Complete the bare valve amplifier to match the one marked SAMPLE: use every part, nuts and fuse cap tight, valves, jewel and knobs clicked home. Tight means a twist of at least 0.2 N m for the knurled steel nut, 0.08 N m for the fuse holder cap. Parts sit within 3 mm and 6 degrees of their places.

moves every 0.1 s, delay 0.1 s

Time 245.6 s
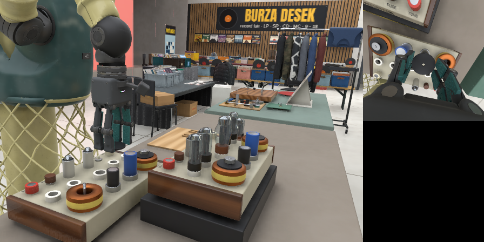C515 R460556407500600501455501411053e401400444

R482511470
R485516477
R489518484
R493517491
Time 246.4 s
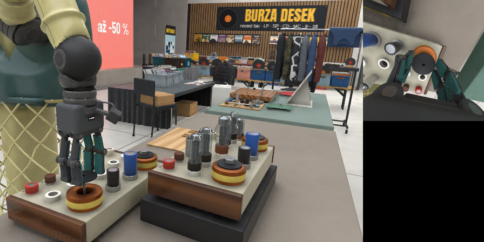C515 R450567391500600500455500411053e396410432

hold
hold
hold
R500502501
R500505501
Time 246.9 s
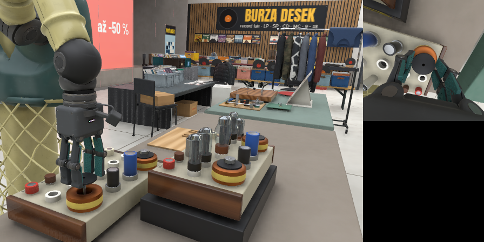C515 R450568391500600500455500411053e396411432

R500506501
R500505501
hold
hold
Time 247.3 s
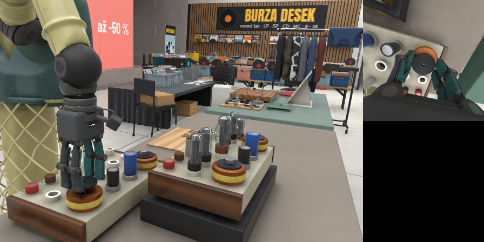C515 R450571391500600500455500411053e398412431

hold
R500504501
R500508501
R500509501
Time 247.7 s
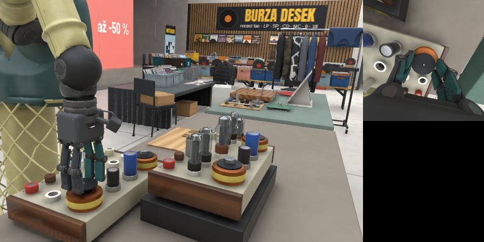C515 R450572391500600500455500411053e398413431

R500506501
hold
R500500501
hold
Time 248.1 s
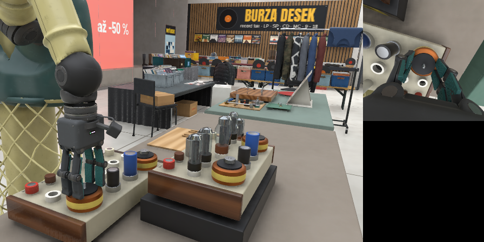C515 R450574391500600500455500411053e399414430

hold
R500500501500500500516
hold
hold
hold
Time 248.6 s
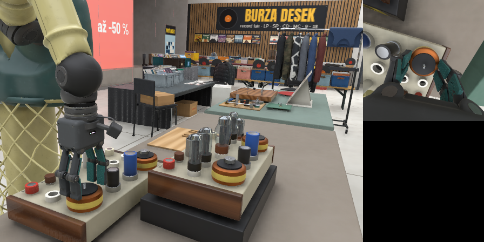C515 R450574391500600500455500411070e399415430

hold
hold
R500493500
R500486501
R502478504
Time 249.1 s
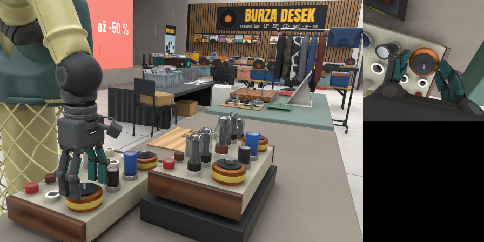C515 R450574391500600500455500411069e399414431

R505472509500499500497e490483509
R512469517
R518471526500498500496
R524477536500498500500
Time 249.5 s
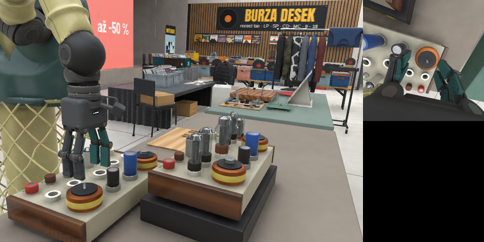C515 R452563394500600500456500410066e396407435

R528484543500498500497
R530489545500497500500
R530492545500497500497
R531493546501497500500
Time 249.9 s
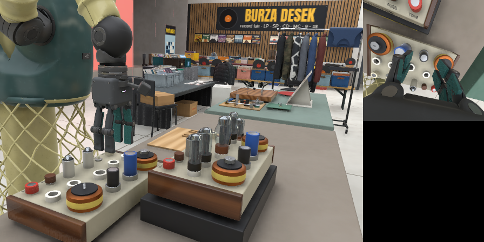C515 R464555411500600500459500409059e404399446

R531493547501497500497
R531492546500498500500
R530492546500498500496
R530492545501497500500e517496523
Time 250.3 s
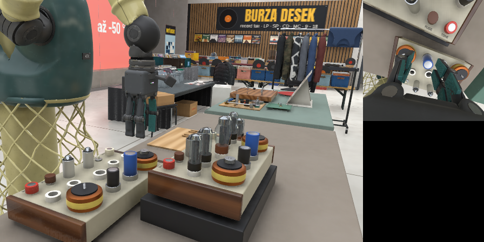C515 R478552430500600500462500407053e415396459

R531492545501497500497e517498522
R531493544500497500500e518498524
R531493544500497500497e518499526
R532492546501497499500
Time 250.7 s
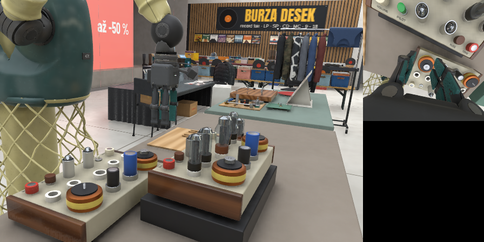C515 R491549449499600500466499406046e424394470

R531492546501497499497
R530493546
R530493546500498500500
R531492547500497500500
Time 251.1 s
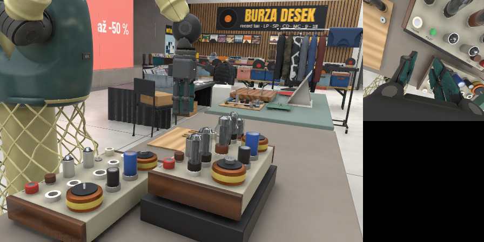C515 R506546469500600500470500405040e432394482

R531491547500497500500
R530493546501497499500
R531494545501497499500
R531496544500497500500
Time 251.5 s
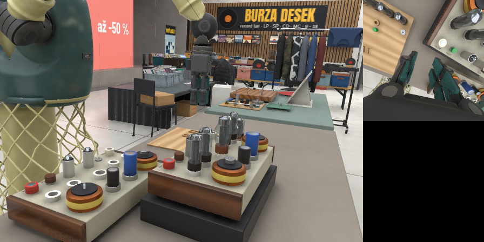C515 R519543489500600500474500403040e439396495

R530499544500497500500
R528511542
R524526535501498499500
R515541521
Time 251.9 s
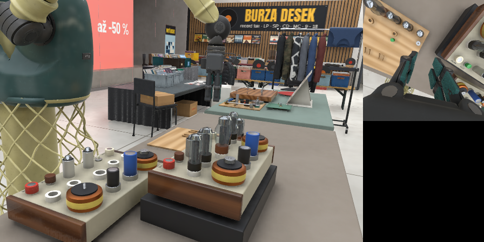C515 R533543507500600499478499402040e448401507

R506551507
R501554501e524533498
R499552499e522533497
R499547499e519531498
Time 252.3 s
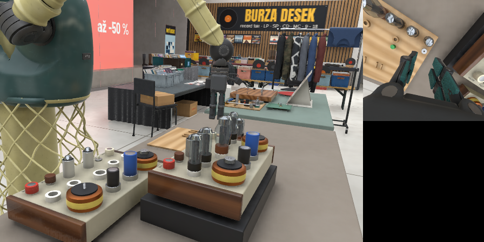C515 R537563513500600500479500402040e459414510

R499541499e516528500
R499533499e513523500
R499527499e510519500
R499519499e507514501
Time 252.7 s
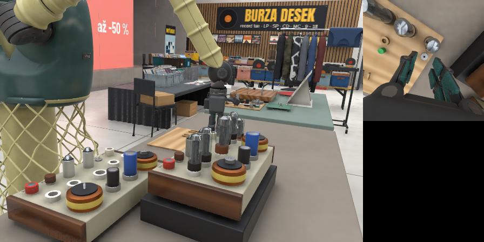C515 R537581513500600500479500402040e466427509

R499514500e505510501
R500507500e503505500
Re501502500
hold
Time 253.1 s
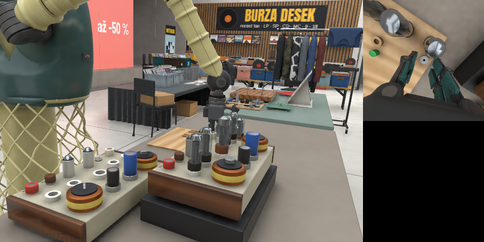C515 R537588512500600500479500402040e468431509

hold
R500504500
R500509500
R500513500
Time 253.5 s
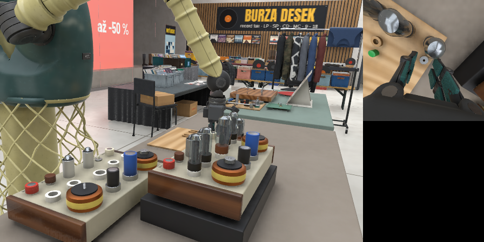C515 R537589512501600500479500402040e469432509

R500514500
R499512500
R499510500
R499507500
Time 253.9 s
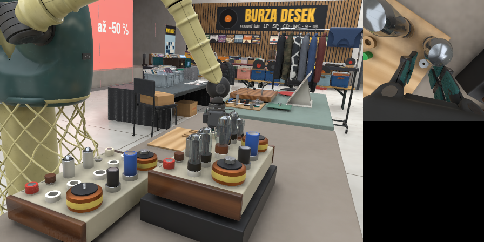C515 R537594512500600500479500402040e471436509

R500504500
hold
R500500501
R500500501500500500461
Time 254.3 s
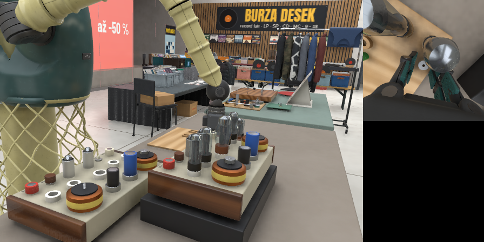C515 R537596512500600500479500402040e471438509

hold
hold
hold
hold
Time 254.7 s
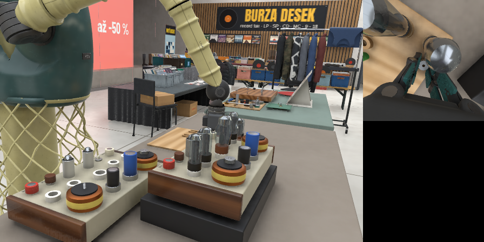C515 R537597512500600500479500402022e471438509

hold
R499493500
R499485500
R499475500
R499470500
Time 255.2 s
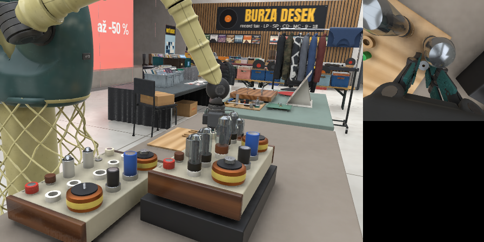C515 R537594512501600500479500402021e470435509

R500461499
R500455500500500501500
R500449500
R499446500
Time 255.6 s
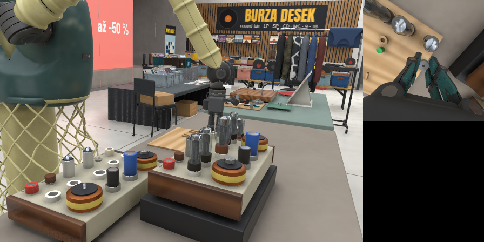C515 R536578512501600500479500402021e464423509

R497445497500499501500e476465494
R494447492500497501500e474467489
R487456479500493500500e473470479
R478469467500489500500
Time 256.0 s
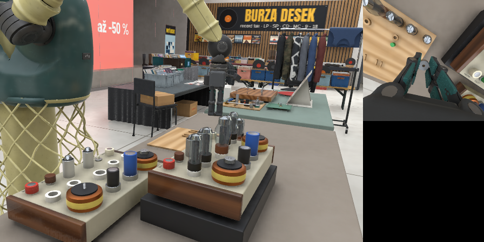C515 R536557511500600500480500402021e454408508

R472484459500486501500
R469495455500485501500
R469501454500485501500
R469501455500485500500
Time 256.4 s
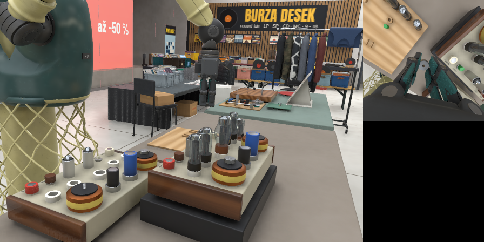C515 R524546494500600500500500400021e442399493

R469500454500485500500
R469501455500485500500
R469501455499484501500
R469502455499484501500e472501460
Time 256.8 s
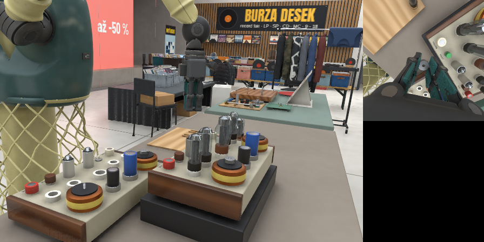C515 R510546475501600501523501403021e431398475

R469501456500485500500
R468500454500485500500
R469499454499485500500
R469499455499485501500
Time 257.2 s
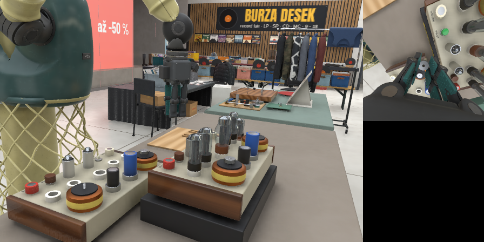C515 R496547456500600501545500411021e417398458

R469499456499485501500
R468500455500485500500
R468501454500485500500e459511464
R468502453499485500500e458513466
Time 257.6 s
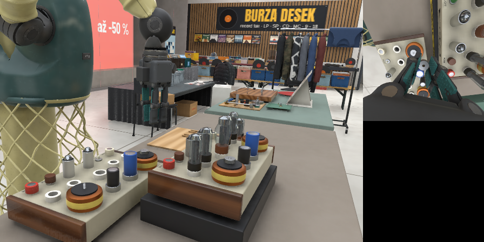C515 R482547436500600500564500423021e400401443

R469501454499485500500
R470500455499485501500
R470499455499484501500
R470501455500485501500
